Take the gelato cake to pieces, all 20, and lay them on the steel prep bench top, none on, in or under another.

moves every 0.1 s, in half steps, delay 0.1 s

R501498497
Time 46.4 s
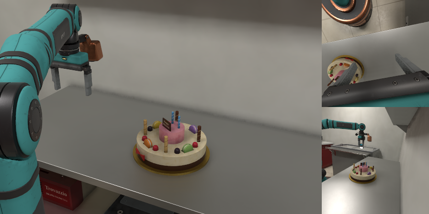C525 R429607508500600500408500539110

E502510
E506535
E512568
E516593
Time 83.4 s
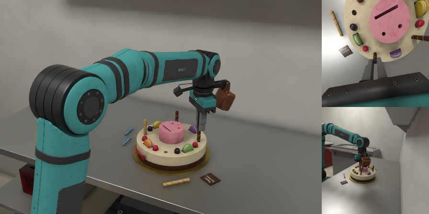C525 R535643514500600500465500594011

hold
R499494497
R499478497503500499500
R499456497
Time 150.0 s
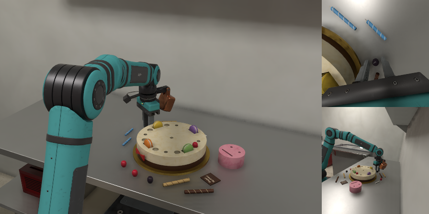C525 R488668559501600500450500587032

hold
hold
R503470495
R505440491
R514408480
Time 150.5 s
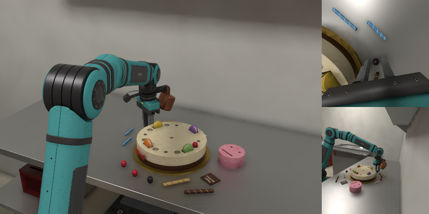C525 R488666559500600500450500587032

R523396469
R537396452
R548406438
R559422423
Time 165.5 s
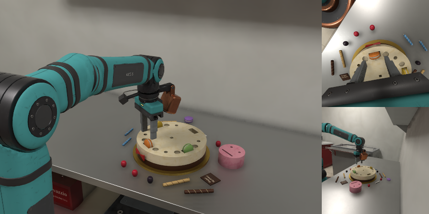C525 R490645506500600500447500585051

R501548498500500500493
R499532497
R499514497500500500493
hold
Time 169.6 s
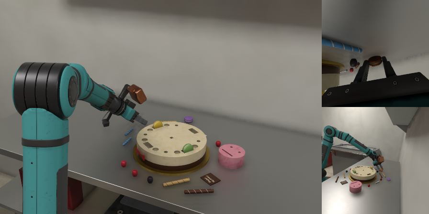C525 R481667572563564545442500582038

R500502497499500502513
hold
R502496497
hold
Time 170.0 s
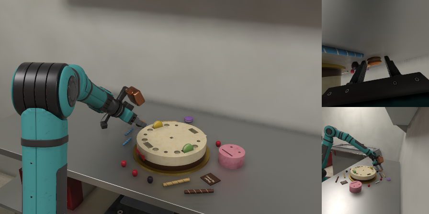C525 R480668572563564544442500582051

hold
hold
hold
R502496497
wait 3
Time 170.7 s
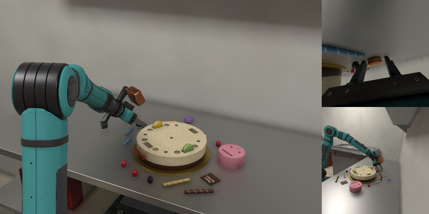C525 R480668572562564544442500582051

R502472497499496502500
R502446494498492503500
R503434492494480508500
R502442491489470514500
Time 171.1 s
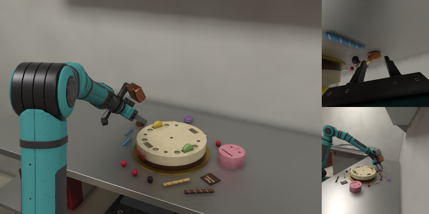C525 R481662571560566545440500580051

R502454491486464517500
R501460490486462517500
R500462489483460514500
R502464485482460513500
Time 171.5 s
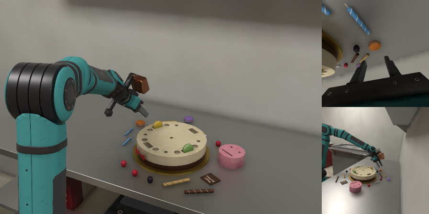C525 R481655570543575550424500565051

R503466482482460512500
R507468478482460513500
R507468477481460512500
R509470475481462510500
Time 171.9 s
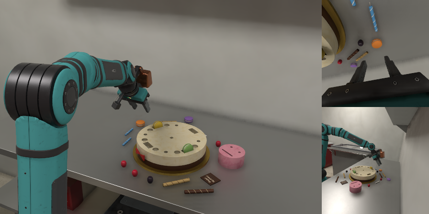C525 R481649567525583550410500544051

R510472474479462507500
R511474472479460506500
R513476469478460505500
R515478467478460503500
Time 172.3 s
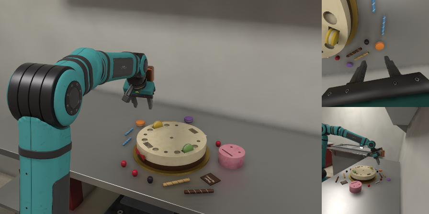C525 R484644562508591541402500518051

R516478467478462502500
R518482464476462501500
R518484463476462499500
R520486462476462500500
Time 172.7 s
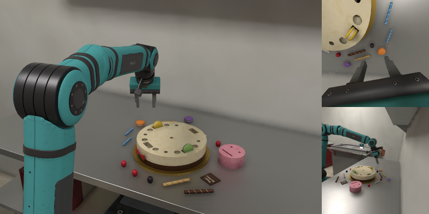C525 R486641557499595531400500497051

R520488463478462499500
R521492462478462495500
R523494462479462494500
R525496459477462492500
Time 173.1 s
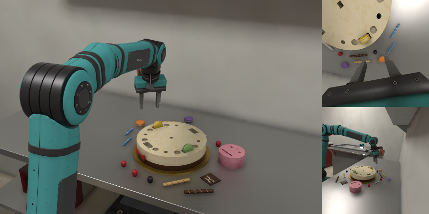C525 R490640549496599515405500470051

R526500458478462491500
R527506457480464490500
R524520461485474493500
R521530468491482495500
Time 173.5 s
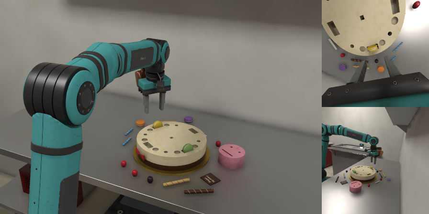C525 R495641543498600503412500452051

R514526480
hold
hold
hold
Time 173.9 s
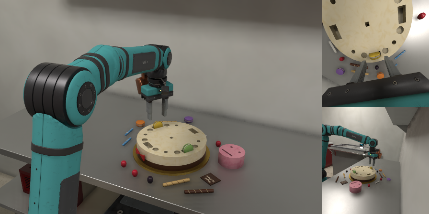C525 R497645540500600501415500447051

hold
hold
R498498499
hold
hold
R498498499
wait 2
R498516499498500499500
R498532499
R498546499
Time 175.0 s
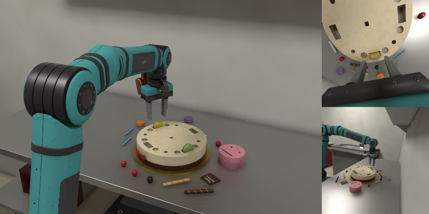C525 R497646540500600501415500447051

R500544500500498500493
R498530499
R500514500
R499502497500500500493
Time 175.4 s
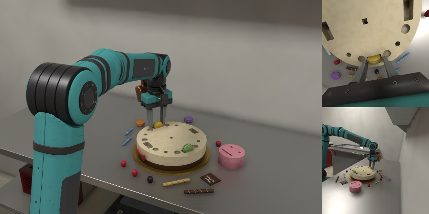C525 R497653540500600500416500446044

hold
R499498497500500500493
hold
R498498499500500500493
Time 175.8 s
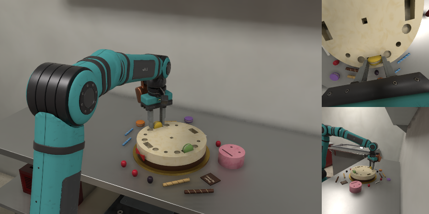C525 R496654540500600500416500446037

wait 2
R501484498
R501470498
R501456498
R499454497
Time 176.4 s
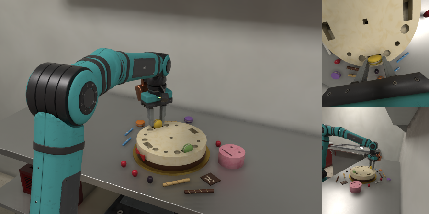C525 R497650540500600500416500446037

R499466497500502500500
hold
hold
hold
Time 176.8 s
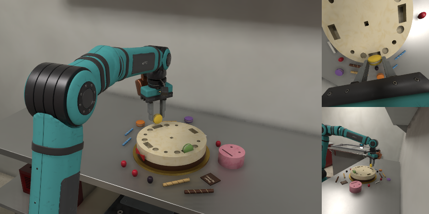C525 R497646540500600500415500447037

R475496517503500502500
R452494536508502505500
R432496552518504509500
R427496556528508515500
R427498554537510520500
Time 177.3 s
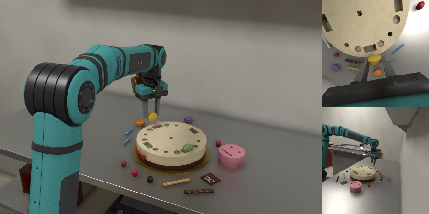C525 R488646547497600506414500448037

R429498553539510524500
R432502551541510521500
R433504552541510521500
R433508548542510520500
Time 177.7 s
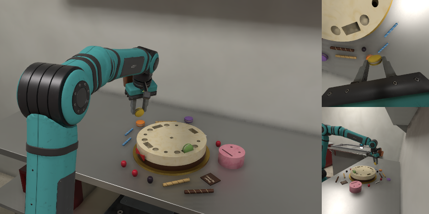C525 R477646555486596526412500453037

R435512548541510521500
R437516547541510520500
R440524542542510518500
R445536534543510517500
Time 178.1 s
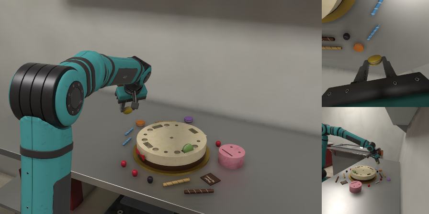C525 R464649566477582552409500459037

R455548524541510516500
R473560508531510513500
R490564494520508508500
R502556477
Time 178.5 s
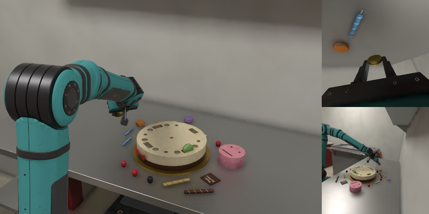C525 R456657570474567569407500464037

R509542469
R511530464
R512522468
R508516477
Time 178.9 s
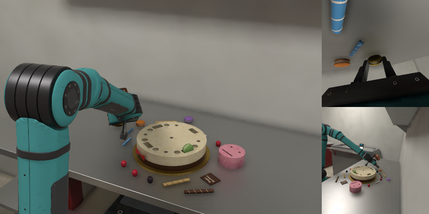C525 R457666566474564572406500466038

R502508488500498500514
R500504494498500499513
hold
hold
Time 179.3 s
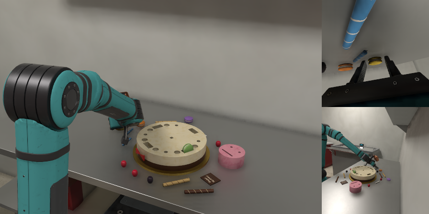C525 R458668563474564572406500466051

hold
hold
R503468497
R507438492498498499500
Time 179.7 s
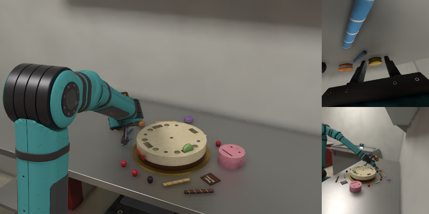C525 R458667563474564572406500466051

R521408478491496497500
R535400464483494494500
R552404447475494488500
R565414433469492486500
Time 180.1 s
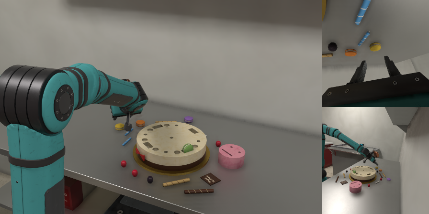C525 R464651557474571565407500463051

R577430421465492484500
R586442414465492485500
R589454410465492485500
R592464408465490484500
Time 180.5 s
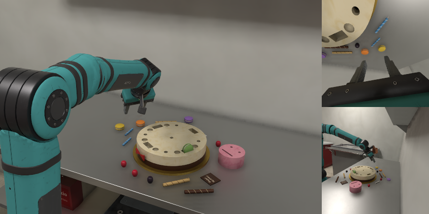C525 R476641545478584550409500459051

R593474404464490483500
R596480402464490483500
R597488401464492482500
R597494401465490481500
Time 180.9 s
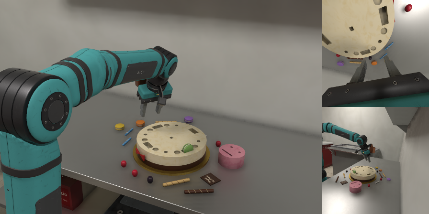C525 R495636526485595528412500453051

R598504403465490481500
R597510403465490481500
R594520404471492483500
R587528412476494486500
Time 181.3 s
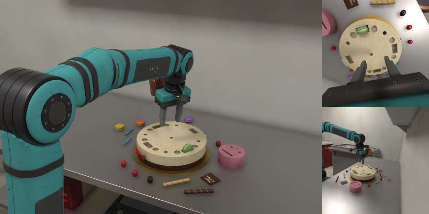C525 R513637509495600508415500448051

R568536431485496491500
R545540455490496494500
R522530476
hold
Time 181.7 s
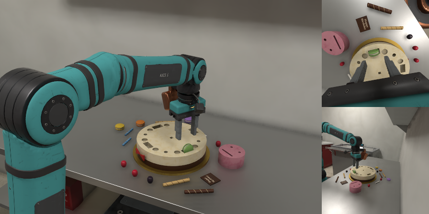C525 R522643500499600500416500446051

hold
hold
R498518499
R498536499501502498500
R498550499
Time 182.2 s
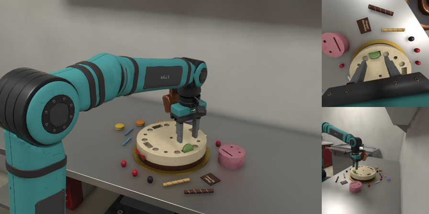C525 R523646499500600500416500446051

R498546499500502500493
R499532497500500500500
R499516497502500501493
hold
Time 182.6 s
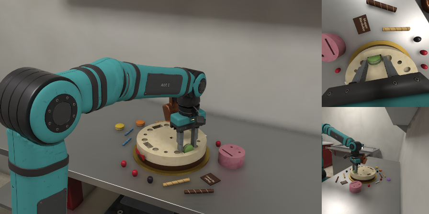C525 R523654499500600500415500447044

R497498498500500500493
hold
R498498499500500500493
hold
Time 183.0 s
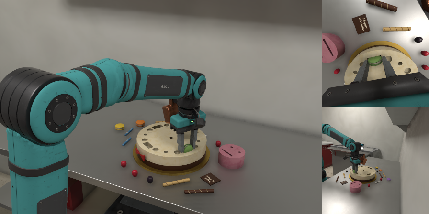C525 R523654499500600500415500447037

R498496499
R500484500
R500468500
R500456500
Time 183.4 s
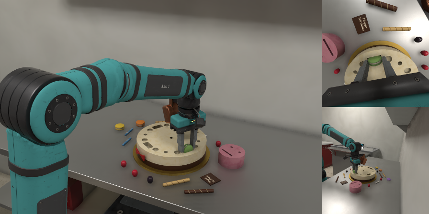C525 R523653499500600500415500447037

R498454499
R498468499
hold
hold
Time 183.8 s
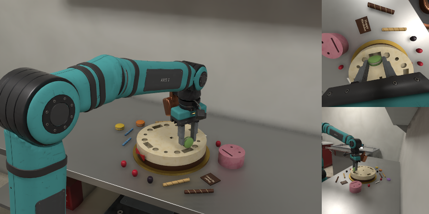C525 R523646499500600500415500447037

hold
R468492506
R437486514505500503500
R404482525516502508500
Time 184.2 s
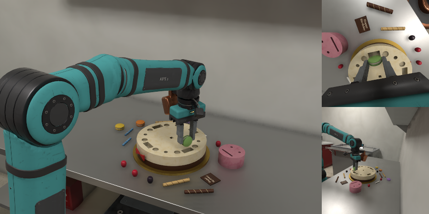C525 R518646500499600501415500447037

R388482531526506514500
R382486534535510520500
R382488536539510524500
R385492534541510524500
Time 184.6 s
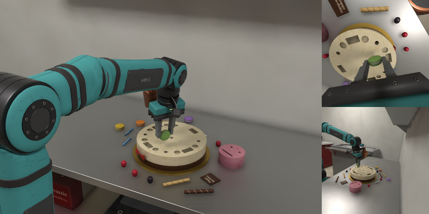C525 R501644506492598516413501450037

R386494532542510524500
R385500531543512521500
R386506528543512520500
R389518525544512520500
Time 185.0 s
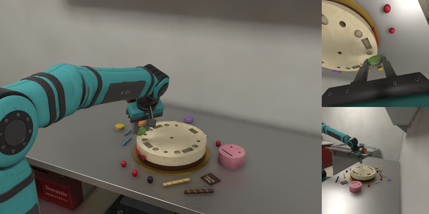C525 R480643512481589541410501456037

R396530519542510520500
R407552511542510519500
R423570502540510517500
R450580490531508513500
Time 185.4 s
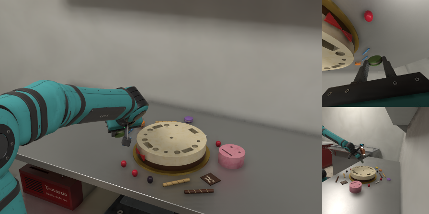C525 R462650515475573563407500462037

R476580480519506507500
R498564471
R508546467
R511530464
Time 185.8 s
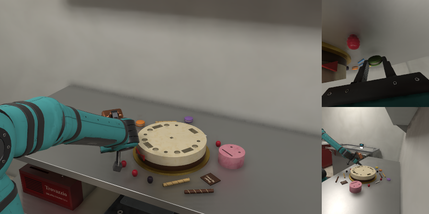C525 R458663512474565572406500466037

R510524467
R508516477
R505512487498500499514
R499504496498500499513
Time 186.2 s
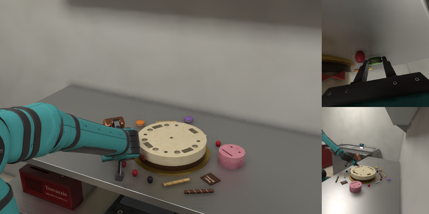C525 R460667507474564572406500466038

hold
hold
hold
hold
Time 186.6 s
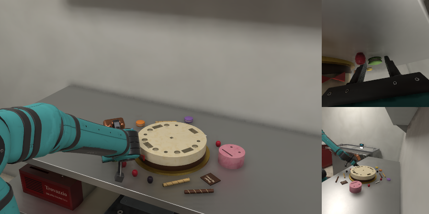C525 R460668507474565572406500466051

R503468499
R507438498496504499500
R514412497487512495500
R521406495477522494500
R531408496471528492500
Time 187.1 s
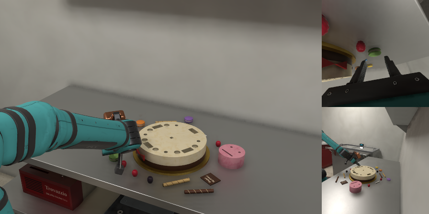C525 R461657507478568570405500470051

R537416494467530492500
R544424497467530494500
R548426495466532495500
R556430493466532497500
